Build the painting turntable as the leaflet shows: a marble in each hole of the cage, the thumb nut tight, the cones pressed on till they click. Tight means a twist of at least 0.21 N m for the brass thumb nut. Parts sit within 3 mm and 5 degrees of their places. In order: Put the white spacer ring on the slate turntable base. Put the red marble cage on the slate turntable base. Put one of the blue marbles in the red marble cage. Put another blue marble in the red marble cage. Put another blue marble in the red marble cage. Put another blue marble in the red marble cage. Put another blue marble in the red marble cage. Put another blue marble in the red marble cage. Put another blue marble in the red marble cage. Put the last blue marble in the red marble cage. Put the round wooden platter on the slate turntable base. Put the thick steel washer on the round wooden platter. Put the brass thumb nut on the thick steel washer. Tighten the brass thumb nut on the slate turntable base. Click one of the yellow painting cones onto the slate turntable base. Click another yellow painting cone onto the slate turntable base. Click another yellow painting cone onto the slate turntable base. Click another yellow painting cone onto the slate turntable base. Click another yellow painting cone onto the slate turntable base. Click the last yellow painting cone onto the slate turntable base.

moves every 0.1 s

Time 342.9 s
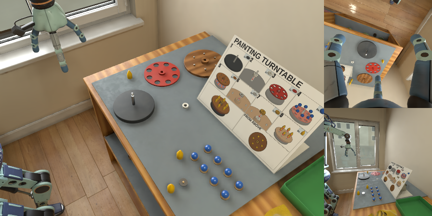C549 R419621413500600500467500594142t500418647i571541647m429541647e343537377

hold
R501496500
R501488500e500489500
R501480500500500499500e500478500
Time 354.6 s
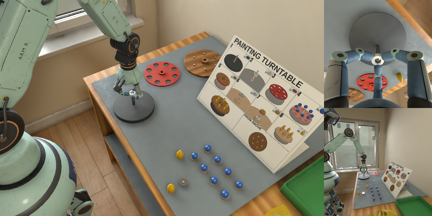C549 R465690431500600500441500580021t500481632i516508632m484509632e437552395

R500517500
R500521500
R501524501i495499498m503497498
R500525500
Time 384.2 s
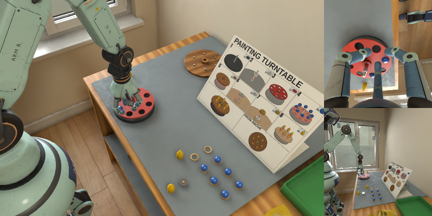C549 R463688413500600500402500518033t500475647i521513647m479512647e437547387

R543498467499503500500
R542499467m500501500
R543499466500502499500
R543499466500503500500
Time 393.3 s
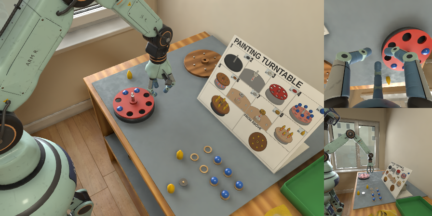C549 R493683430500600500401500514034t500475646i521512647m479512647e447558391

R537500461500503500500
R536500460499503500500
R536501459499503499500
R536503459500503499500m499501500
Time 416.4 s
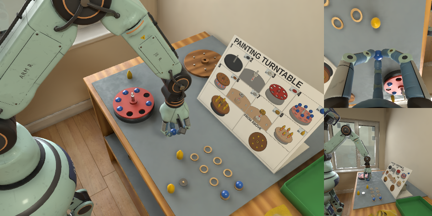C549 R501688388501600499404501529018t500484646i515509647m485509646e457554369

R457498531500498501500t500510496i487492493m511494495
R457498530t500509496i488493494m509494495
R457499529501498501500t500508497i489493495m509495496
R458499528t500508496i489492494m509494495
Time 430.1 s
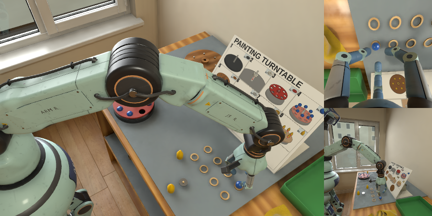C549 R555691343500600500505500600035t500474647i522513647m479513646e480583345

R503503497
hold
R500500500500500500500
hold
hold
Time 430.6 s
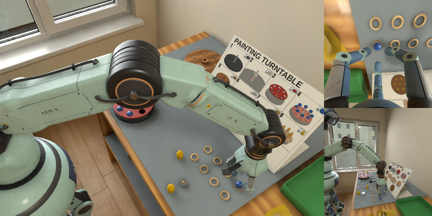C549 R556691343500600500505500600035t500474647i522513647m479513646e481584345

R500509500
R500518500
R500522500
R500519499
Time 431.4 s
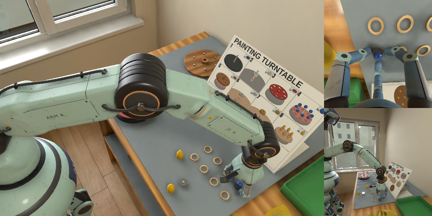C549 R556703342500600500505500600035t500474647i522513647m479513646e484592344

hold
Rt500505500i495497500m504497500
hold
Rt500505500i495497500m504497500
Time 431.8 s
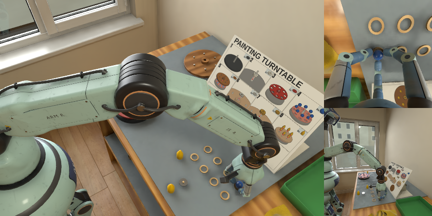C549 R556703342500600500505500600026t500479647i518511647m482511647e484592344

Rt500505500i495497499m504498500
Rt500505500i495497499m504498500
Rt500500499i499499500m504498500
Rt500503498i496497498m503498498
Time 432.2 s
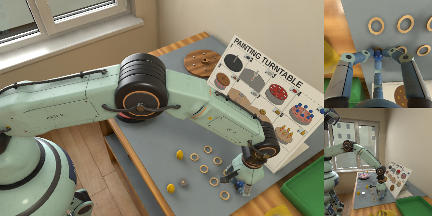C549 R556703342500600500505500600022t500480647i516510647m484509647e483592344

Rt500508497i491494495m508495496
Rt500509497i489493494m509495495
hold
Ri490494495
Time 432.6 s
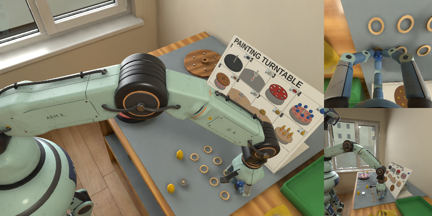C549 R556703342500600500505500600020t500482647i515509647m485509646e484592344

hold
R500499500
R500492500
R500485500
R500481500
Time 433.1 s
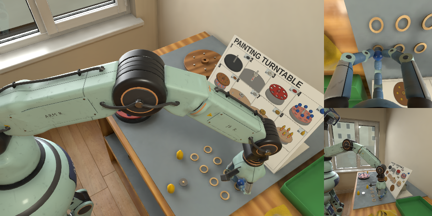C549 R556698342500600500505500600020t500482647i515509647m485509646e483590344

R500481500
R500488500
hold
hold
hold
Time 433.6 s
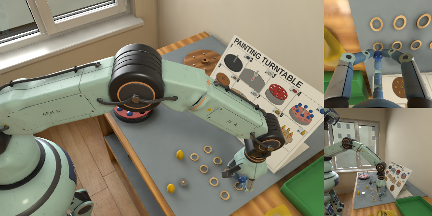C549 R556694342500600500505500600020t500482647i515509647m485509646e482586344

R489493509
R478487520
R469488529t500509496i490493494m509494495
R462492535t500508497i490493495
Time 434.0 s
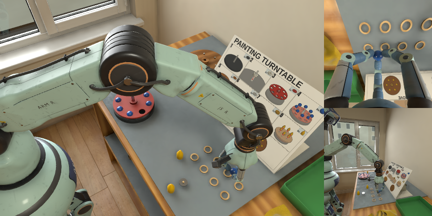C549 R548690350500600500505500600020t500482647i515509646m485509646e477576349

R461494535t500509496i489493494m510494495
R459495536t500510496i488492494m511493494
R459497536t500511495i487491493m513493493
R458498538
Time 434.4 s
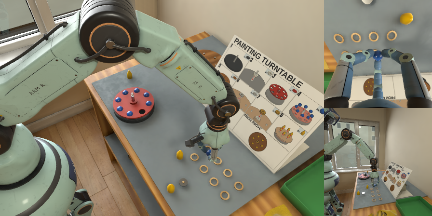C549 R530688366501600499505501600019t500482647i515509646m485508646e469564358

R459498537
R460498535t500511495
R460498535
R459498536t500510496i489493494m510494495
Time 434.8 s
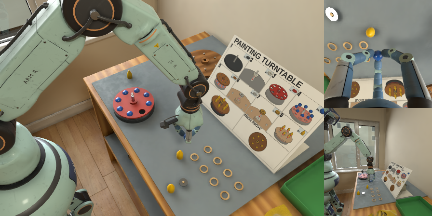C549 R513688382501600499505501600019t500482647i515509646m485509646e461557367

R460498536t500508496i490494495m509494495
R461498536m508495496
R461499536t500509496i489493495m510494495
R461500534i490493495m509495495
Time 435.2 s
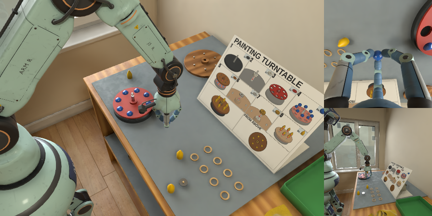C549 R498687396501600499505501600019t500482646i515509646m485508646e452552376

R460499535t500508497m509495496
R461500534
R463505532t500510496i488493494m510494495
R467511528t500511495i487492493m512493493
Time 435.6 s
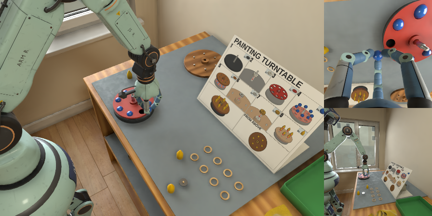C549 R479688413500600499505501600019t500482647i515509647m485509646e444551385

R480514517m513492493
R494515506i488492493m511493494
R500513501t500509496i489493494m510494495
R501510500t500508497i491494495m508495496
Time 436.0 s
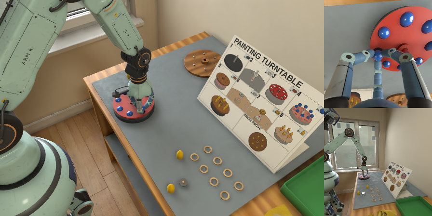C549 R474694418500600499505501600019t500482646i515509646m485508646e445554390

R501505500501500500500
hold
hold
R500500500
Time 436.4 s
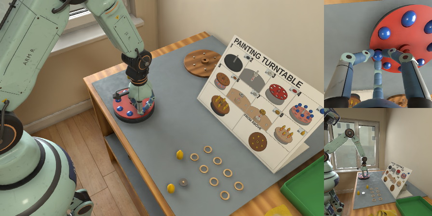C549 R474695418500600500505500600020t500482647i515509646m485508646e445555390

Rt500510495i488493494m511494494
R499502501t500516492i481489489m518490490
R499503501t500514493i484490490m516491491
R499502501500499500500t500504498i495496497m505497497
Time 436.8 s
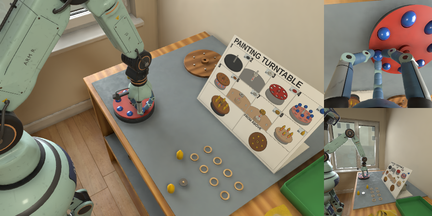C549 R474696418500600500505500600019t500482646i515509646m485509646e446556391

R500500500500498500500t500498500i501500500m499500500
Rt500496500i503502500m497502500
R500498500t500495500i504503500m495502500
R500489501500502500500t500495500i506503500m495503500
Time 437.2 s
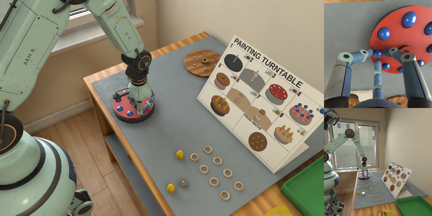C549 R474695418500600500504500600028t500477646i518511646m481510646e445556390

R502480501500505500500t500495500i505503500m495503500
R508480502500511500500t500497500
R514485505500515500500t500498500i503502500m497502500
R516491510500517500500i502501500
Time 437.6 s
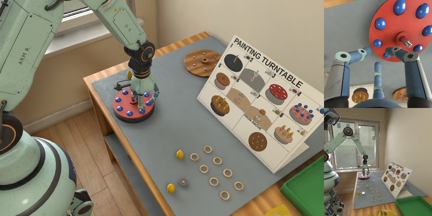C549 R478687420500600500521500598037t500473647i523513647m477513646e443552387

R514495514500518500500t500498500i502501500m498501500
R511498516500517500500
R510499517500517500500t500498500i502501500m498501500
R509500517500517500500t500498500
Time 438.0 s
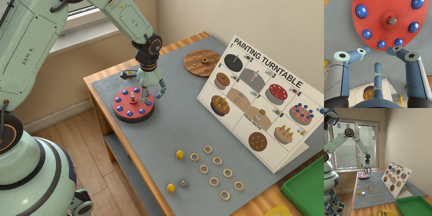C549 R483686427500600500546500589042t500471647i525514647m475514646e445554390

R508500517500517500500t500498500i502501500m498502500
R508500517500517500500t500498500
R508500517500517500500i502501500m498501500
R507500517500517500500t500499500
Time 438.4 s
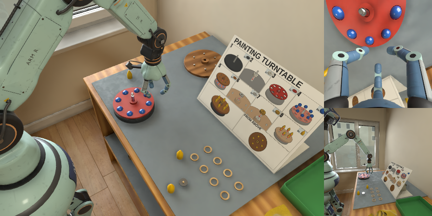C549 R487686434500600500567501574046t500469647i527515647m473516646e446558393

R507500518500517500500
R507500520501517500500
R507500520501516500500
R508500518500514499500
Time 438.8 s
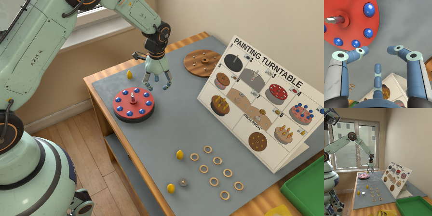C549 R490686443500600500584500555047t500469647i527516647m472516646e447563397

R507500515500510499500
R504500509500505500500
R501500503500502500500
hold
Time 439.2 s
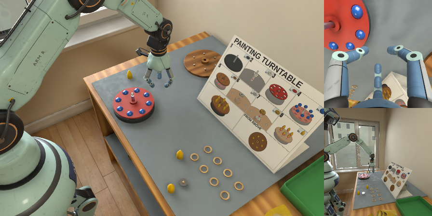C549 R492686446500600500588500548047t500469647i527516647m472516646e448565399

hold
hold
B508500500
B521500501
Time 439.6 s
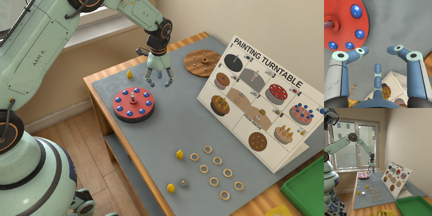C549 R493686447501600500587499548047t500469647i527516647m472516646e449565399

B537500501
B548500502
B556499502
B558499502
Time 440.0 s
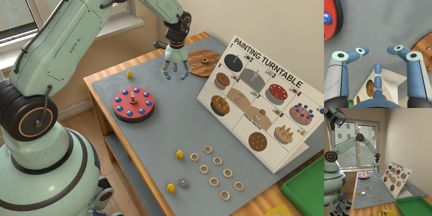C549 R512686458500600500587500549047t500469647i527516647m472516646e465565409

B557499502
B550500502
B540500501
B528500501
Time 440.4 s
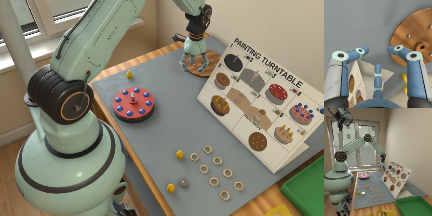C549 R529687469500600500587500549047t500469647i527516647m472516646e484565421

B512500501
hold
hold
hold
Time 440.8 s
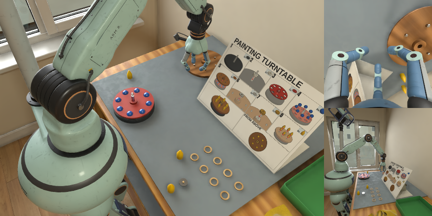C549 R530686470500600500587500550047t500469647i527516647m472516646e487565422

hold
hold
hold
hold
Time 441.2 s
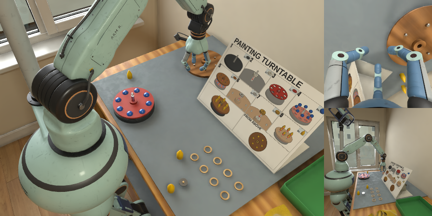C549 R530686470500600500587500550047t500469647i527516647m472516646e487565422

hold
hold
R503499506500505500500
R506499512500510500500
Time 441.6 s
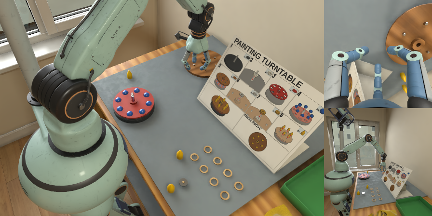C549 R531686471500600500588500547047t500469647i527516647m472516646e487566423

R508499514500514500500
R509498514500517500500
R509498514500517500500
R508499514500517500500
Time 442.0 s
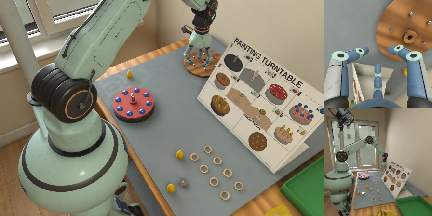C549 R535685478500600499598500522047t500469647i527516647m472516646e488570425

R508500513500517500500
R508499513501517499500
R507499513501518499500
R507498513500518500500
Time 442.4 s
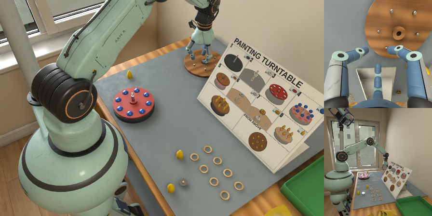C549 R538685483500600500600500495047t500469647i527516647m472516646e489575428

R507499512500517500500
R507499512500517500500
R508500512500517500500
R508500513501517499500
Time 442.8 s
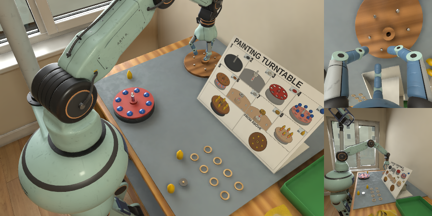C549 R542685489500600499595500469047t500469647i527516647m472516646e491581430

R508500513501517499500
R508499513500517500500
R508501515500517500500
R508503516500517500500
